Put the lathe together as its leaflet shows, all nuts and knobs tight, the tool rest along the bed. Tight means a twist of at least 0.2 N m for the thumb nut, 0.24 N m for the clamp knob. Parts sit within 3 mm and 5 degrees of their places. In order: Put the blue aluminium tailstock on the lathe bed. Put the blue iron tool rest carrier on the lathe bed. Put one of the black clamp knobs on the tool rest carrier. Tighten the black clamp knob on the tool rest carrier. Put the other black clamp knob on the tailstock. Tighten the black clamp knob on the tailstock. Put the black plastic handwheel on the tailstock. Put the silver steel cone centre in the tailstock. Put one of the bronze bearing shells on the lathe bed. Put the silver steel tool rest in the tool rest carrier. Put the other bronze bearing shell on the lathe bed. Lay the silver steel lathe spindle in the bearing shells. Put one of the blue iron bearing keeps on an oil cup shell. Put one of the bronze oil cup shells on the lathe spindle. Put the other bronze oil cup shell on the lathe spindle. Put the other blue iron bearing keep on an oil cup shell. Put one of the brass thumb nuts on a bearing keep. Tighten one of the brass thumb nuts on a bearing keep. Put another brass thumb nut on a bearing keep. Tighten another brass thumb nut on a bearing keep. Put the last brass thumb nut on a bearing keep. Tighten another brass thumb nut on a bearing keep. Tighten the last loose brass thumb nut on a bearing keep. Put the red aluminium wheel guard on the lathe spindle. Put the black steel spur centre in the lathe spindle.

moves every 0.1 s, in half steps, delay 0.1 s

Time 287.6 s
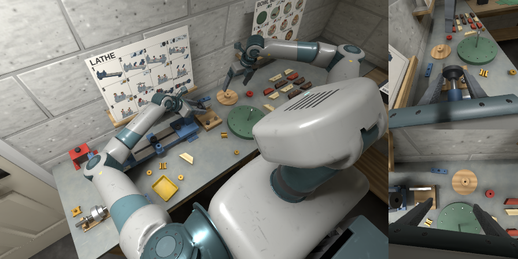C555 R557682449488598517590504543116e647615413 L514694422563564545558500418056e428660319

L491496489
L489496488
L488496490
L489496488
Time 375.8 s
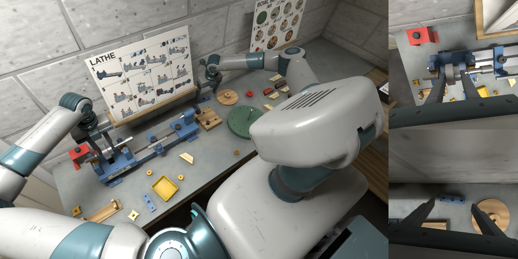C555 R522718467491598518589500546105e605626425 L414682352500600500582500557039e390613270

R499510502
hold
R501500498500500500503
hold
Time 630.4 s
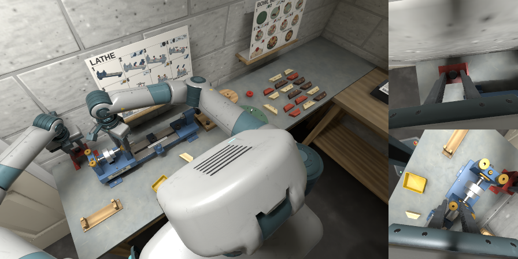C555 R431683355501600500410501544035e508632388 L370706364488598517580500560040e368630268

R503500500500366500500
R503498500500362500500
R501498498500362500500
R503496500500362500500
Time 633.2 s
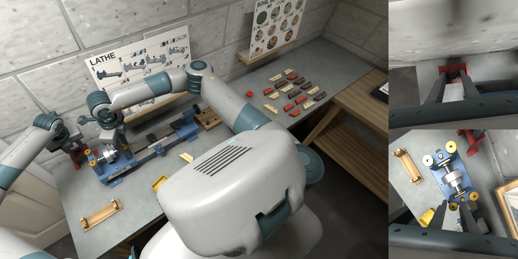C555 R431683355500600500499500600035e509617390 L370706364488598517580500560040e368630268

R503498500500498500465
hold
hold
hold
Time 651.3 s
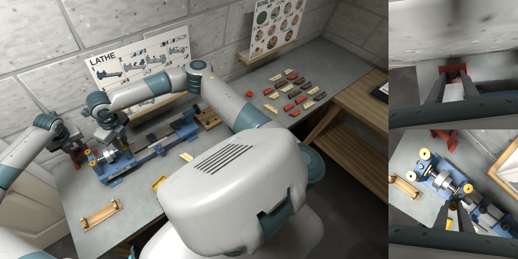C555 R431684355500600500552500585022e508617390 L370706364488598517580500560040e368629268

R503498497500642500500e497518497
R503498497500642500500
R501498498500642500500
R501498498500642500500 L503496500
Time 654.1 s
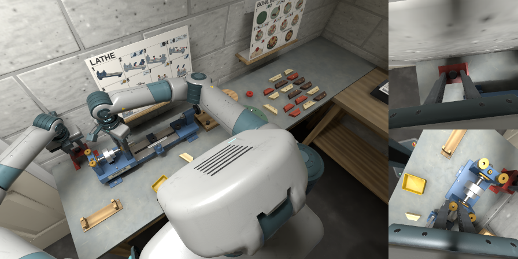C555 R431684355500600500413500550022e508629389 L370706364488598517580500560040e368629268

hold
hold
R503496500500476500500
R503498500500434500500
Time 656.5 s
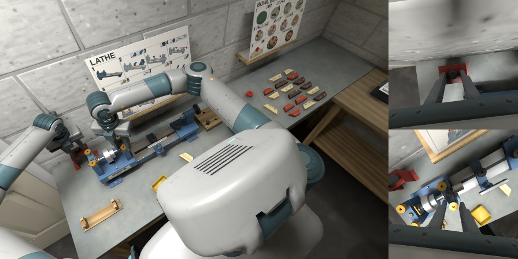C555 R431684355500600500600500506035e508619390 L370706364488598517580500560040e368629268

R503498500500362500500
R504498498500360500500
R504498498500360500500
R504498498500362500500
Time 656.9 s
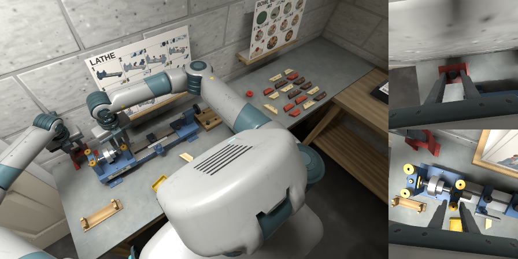C555 R431684355500600500566500575035e509618390 L370706364488598517580500560040e368629268

R503498500500378500500
R501498498500404500500
R501498498500438500500
R503498497500468500500
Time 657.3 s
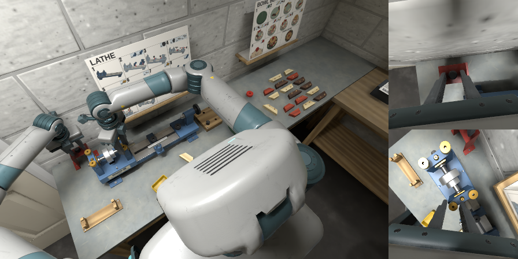C555 R431684355500600500506500600035e509617390 L370706364488598517580500560040e368629268

hold
hold
R503498500500498500465
hold
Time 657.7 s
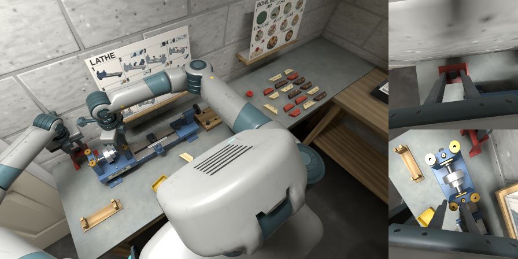C555 R431684355500600500496500600030e508617390 L370706364488598517580500560040e368629268

R504498498500500500500
hold
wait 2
R504498498500544500500
R504498498500588500500
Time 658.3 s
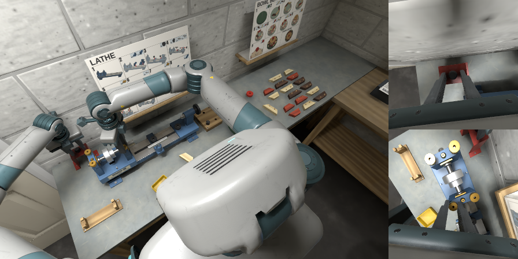C555 R431684355500600500496500600024e508617390 L370706364488598517580500560040e368629268

R503498500500624500500
R503498500500636500500
R503498500500640500500
R504498498500642500500
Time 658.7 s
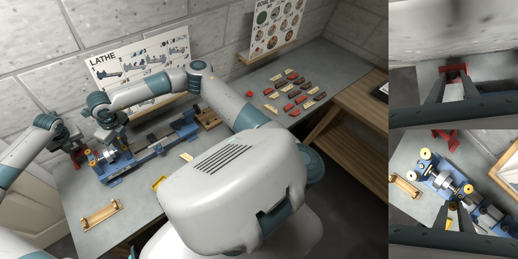C555 R431684355500600500551500586024e509617390 L370706364488598517580500560040e368629268

R504498498500642500500
R504498498500642500500
R503496497500640500500
R503496497500640500500e495516496
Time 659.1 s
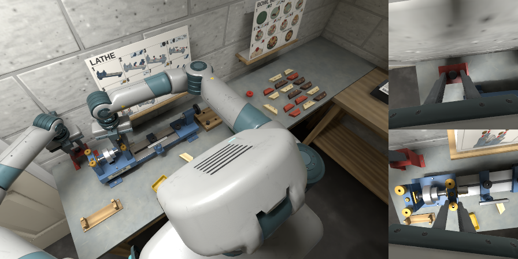C555 R431684355500600500597500523024e509618390 L370706364488598517580500560040e368629268

R503496497500640500500
R503496497500640500500
R501496498500640500500
R501496498500640500500
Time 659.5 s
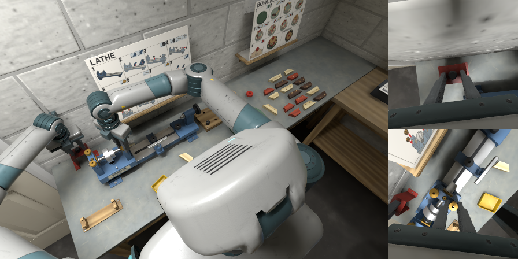C555 R431684355500600500584500446024e509620390 L370706364488598517580500560040e368629268

R501496498500642500500
R501496498500642503500
R501496498500642503500
R501496498502636501500
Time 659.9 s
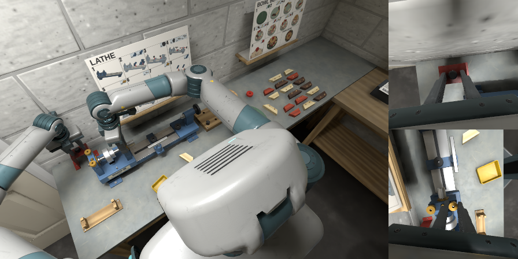C555 R431684355501600500520500402024e508622390 L370706364488598517580500560040e368629268

R501496498502612501500
R498496499500584500500
R500498500500562500500
R500498500502552501500
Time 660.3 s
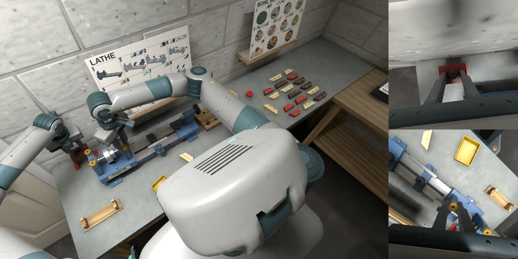C555 R431684355500600500455500411024e508623390 L370706364488598517580500560040e368629268

R500498500502548501500
R500498500502548501500
R500498500502548501500
R500498500502550501500
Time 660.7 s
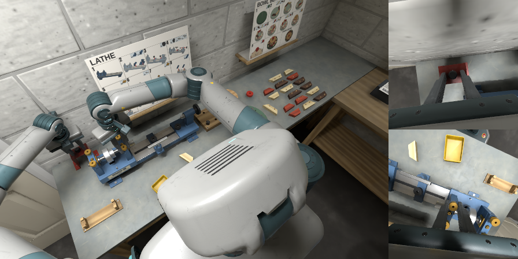C555 R431684355501600500431500428024e508624389 L370706364488598517580500560040e368629268

R499498502502550501500
R500498503500548500500
R503498500500496500500
hold
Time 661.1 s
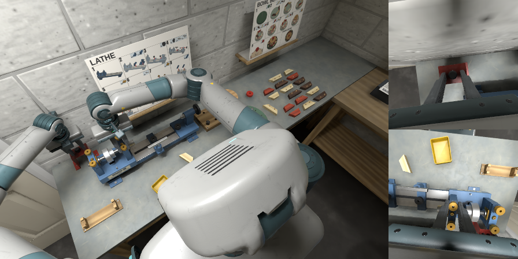C555 R431684355500600500414500449024e508625389 L370706364488598517580500560040e368629268

hold
hold
hold
R504498498500502500500
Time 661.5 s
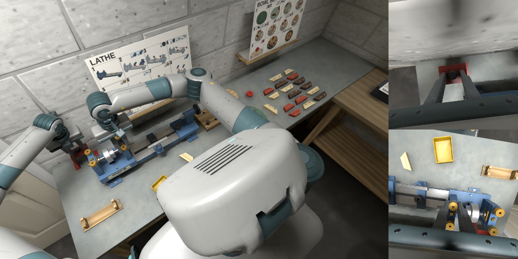C555 R431684355501600500418501442023e508624389 L370706364488598517580500560040e368629268

R504498498500504500500
R504498498500506500500
R504498498500508500500
hold
R504498498500506500500
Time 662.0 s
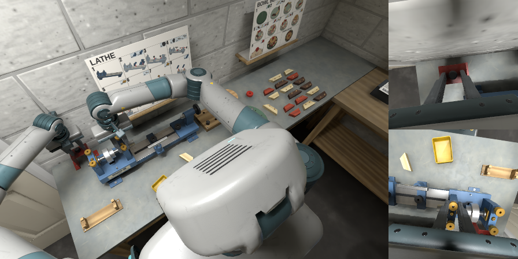C555 R431684355501600500417501444023e508624389 L370706364488598517580500560040e368629268

hold
R504498498500506500500
hold
hold
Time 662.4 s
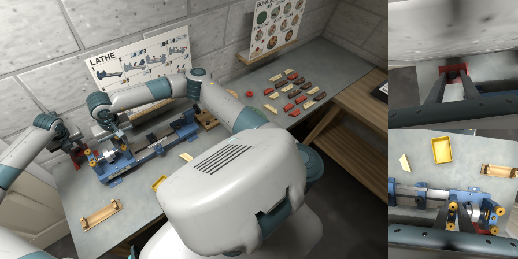C555 R431684355501600500416501446023e508625389 L370706364488598517580500560040e368629268

R504498498500504500500
hold
R504498498500504500500
R504498498500504500500
R504498498500506500500
hold
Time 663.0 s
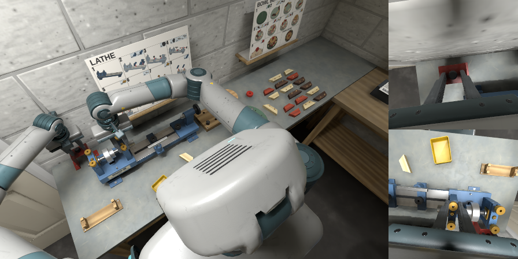C555 R431684355500600500415501447023e508625389 L370706364488598517580500560040e368629268

hold
R504498498500504500500
hold
R504498498500506500500
R504498498500500500500
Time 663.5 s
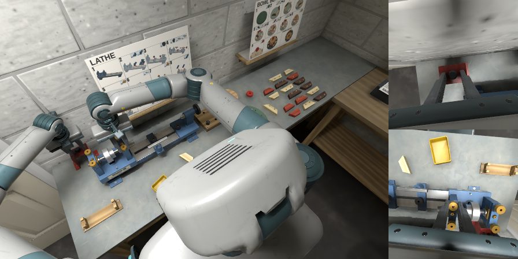C555 R431684355500600500414500449023e508625389 L370706364488598517580500560040e368629268

hold
hold
hold
hold
R503498500500500500515 L503498500500500500460
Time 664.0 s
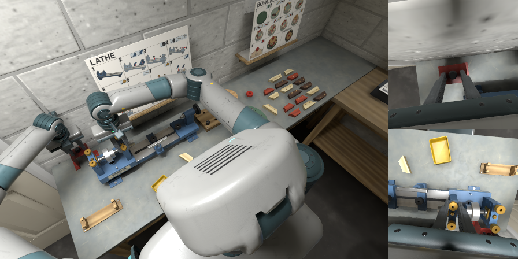C555 R431684355500600500414500448023e508625389 L370706364488598517580500560040e368629268

hold
hold
hold
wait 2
R503480500 L504480498
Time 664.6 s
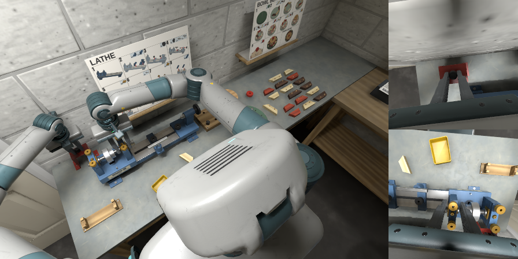C555 R431684355500600500414501448038e508625389 L370706364488598517580500560023e368629268

R504462501 L505460497
R520440507502498501500 L507430495
R539434515503496503500 L509408492
R566448528505494504500 L511392491500502500500
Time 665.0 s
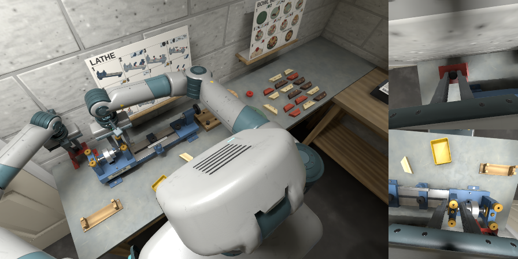C555 R432680355500600500414501448038e509622390 L370701363488598517580500560023e368627267

R586472535506494505500 L512386489500506500500e494446498
R597490544508494507500 L509388489500508500500
R601496545508492507500 L506388490500508500500
R601498545507492504500 L505390488500508500500
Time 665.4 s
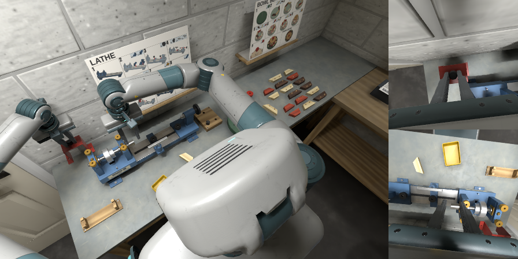C555 R443673361497600504416500446038e520618397 L372684362488598517582499558023e366619266

R601498542507492504500 L505390488500508500500
R601498539507492504500 L509390489500508500500e502446504
R604498539507492504500 L515394489499510502500
R604498542507492504500 L521414491499518502500
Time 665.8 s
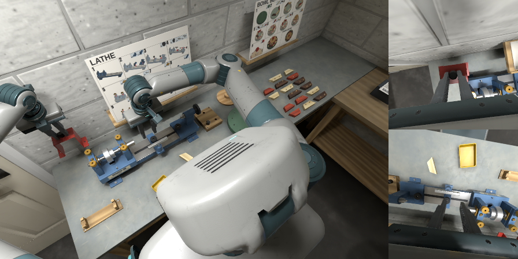C555 R459673368493599508419499442038e537619403 L372666360489598518584499554023e366611264

R601496545506492505500 L524436494500530500500
R600500543506492505500 L525458495500538500500
R597502541508492507500 L526470494500542500500
R595504540509492505500 L529474494500544500500
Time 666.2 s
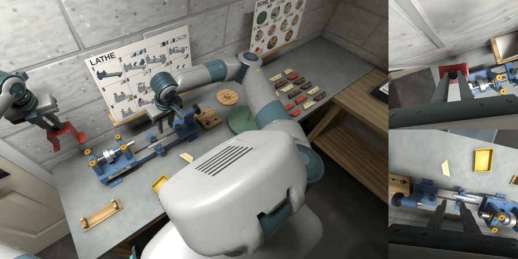C555 R476673375490599512422499438038e557620407 L375654359492598519591500541023e366605264

R597508541510492506500e626502495 L531476492500546500500
R597514544511492509500 L532478490500546500500
R597520546514490512500 L533482492500546500500
R596524545514490515500 L536486492500544500500
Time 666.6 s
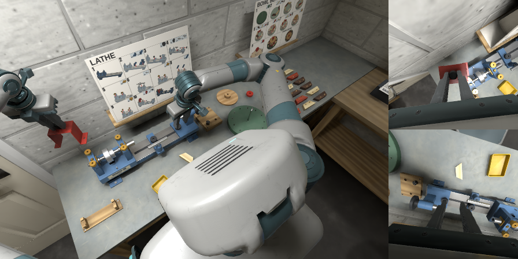C555 R491675382485597517425500434038e578620406 L380651358497598520599500517023e366604263

R594524544514490515500 L538488493500544500500
R591526541515490516500 L542488491500544500500
R590528540517490514500 L545490491500546500500
R590530543517490514500 L549494489500546500500
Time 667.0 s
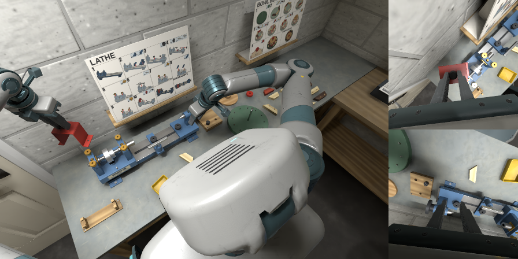C555 R507679390476594523429499430038e604623400 L386649357502598521600500491023e366604263

R592528547517492514500 L549498489500546500500
R593528545515492516500 L550502488500544500500e504502511
R591530544515490516500 L552504489500544500500
R581540543517490517500 L552504489500544500500
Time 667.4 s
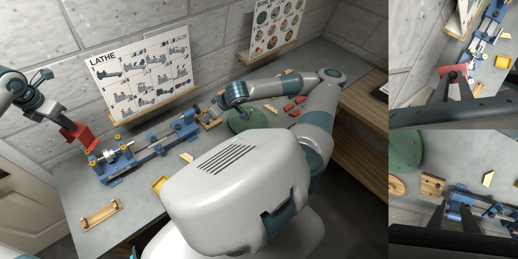C555 R521684398466589530433499426038e629623387 L394649356507598519594500466023e366605264

R567552545517490517500 L550504488500546500500
R542568546515492516500 L549504486501546498500
R518580547514492515500 L547506488501546498500
R495588546511494515500 L547506488500546497500
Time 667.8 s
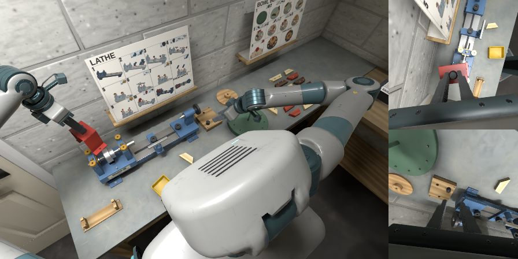C555 R533692406456583535437500422038e645619372 L402650354512598517582500443023e366606266

R481590544510494513500e476530522 L547508488498544499500
R472582536 L546518487500540500500
R468570531505498504500 L541530485500532500500
R470552519 L528536489500522500500
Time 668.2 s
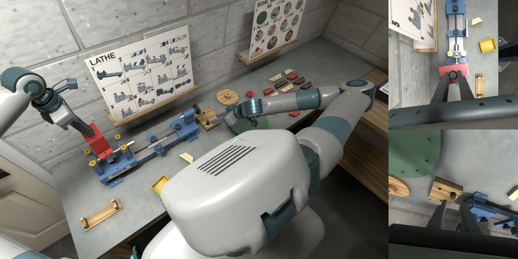C555 R531707413449577538440499420038e643623374 L410651353516598513565499424023e367607268

R477536515 L515534492
R486520507 L504522495
hold
hold
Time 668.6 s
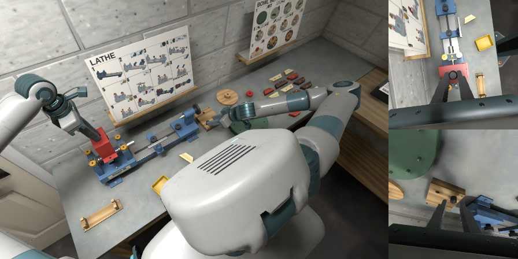C555 R527715417449577538440500420038e638628378 L414657352517598511557499418023e367611269

hold
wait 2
R498498496 L498498496
R495496496 L495498493
hold
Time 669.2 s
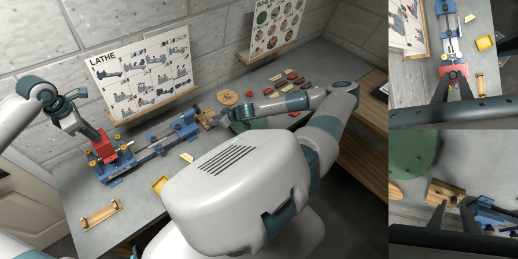C555 R527715417449577539440500420038e638628378 L413658352517598511557499418023e367611269

hold
R498498496
L500498497
hold
hold
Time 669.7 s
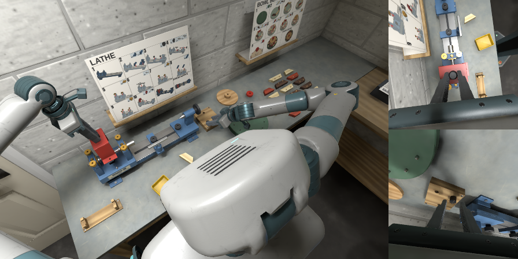C555 R526715417449577539440500420038e638628378 L413658352517598511557499418023e367611268

R498498499 L500502497
R497500500 L501508496e500500500
R496504502 L501516496
R493508505 L503524497
R493510505 L501532498
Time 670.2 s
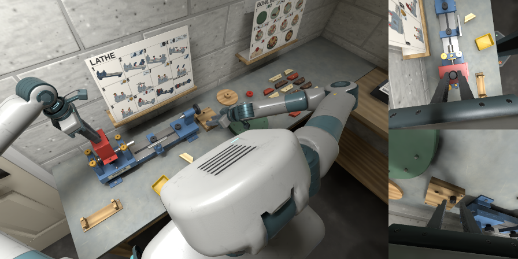C555 R526715417449577539440500420038e637628379 L413659352517598511557499418023e367611268

R492510506500500500503 L503536497
R493510505 L501538496
R492510503 L500536497
R492510503 L500536497
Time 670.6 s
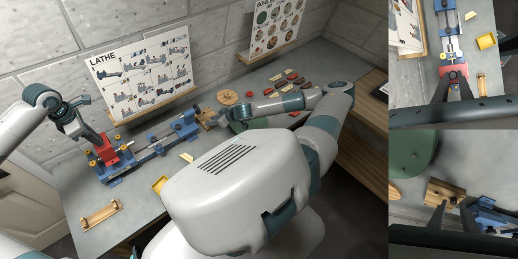C555 R525717418449577538440500420038e636630380 L413665352517598511557499418023e367615268

R490510505502500501497 L500536497
R492510506 L500536497
R493510505 L500536497
R495506503 L501530496
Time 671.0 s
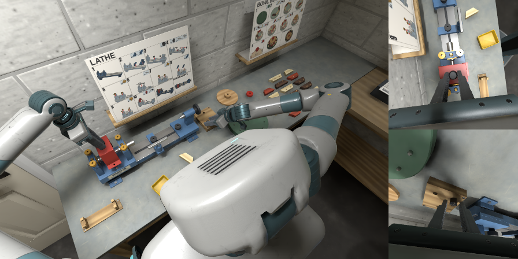C555 R523720419448577538440500420035e634631381 L413672352517598511557499418023e367618267

R494504500 L501522496
L500512497
R498500499
hold
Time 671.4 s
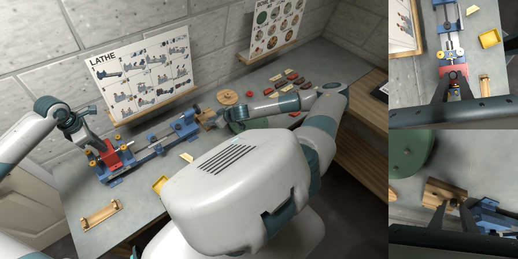C555 R523721420448576539440500420035e633632381 L413676352517598511557499418023e367621267

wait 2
L501498496
L501502496
L501504496
L501506496
